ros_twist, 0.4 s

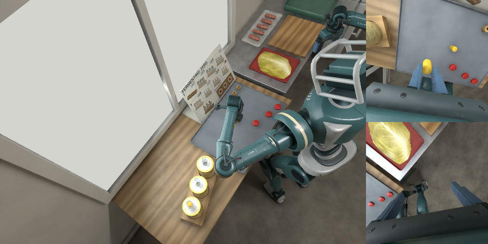R 379 -335 285, 0 0 -100, -17 -99 0, 110. L 290 338 223, 0 0 -100, 43 -90 0, 22. Base. Camera -214 710 1400, 49 -11 -87, -49 -86 -16

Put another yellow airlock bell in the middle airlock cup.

right_twist: {linear: {x: 0.000, y: 0.000, z: 0.000}, angular: {x: 0.00, y: 0.00, z: 0.00}}
right_gripper: {position: 0.110}
left_twist: {linear: {x: -0.080, y: 0.213, z: 0.066}, angular: {x: 0.00, y: 0.00, z: 0.00}}
left_gripper: {position: 0.016}
cmd_vel: {linear: {x: 0.000, y: 0.000}, angular: {z: 0.000}}
